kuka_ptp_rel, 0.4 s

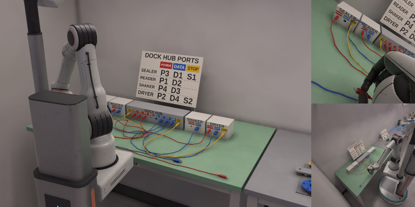R joints -61 3 138 -70 52 110, 366 293 59, 1 4 -100, 95 -33 0, 0, tips 24 54 154, 26 79 156, 9 64 89, -14 61 79, -31 59 72. Torso joints 521. Base. Camera -1066 -736 831, 87 36 -35, 38 -92 -1

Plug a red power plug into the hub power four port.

PTP_REL {A1 8.48, A2 -3.32, A3 -0.84, A4 2.58, A5 5.46, A6 -0.07}
GRIP(0.6)
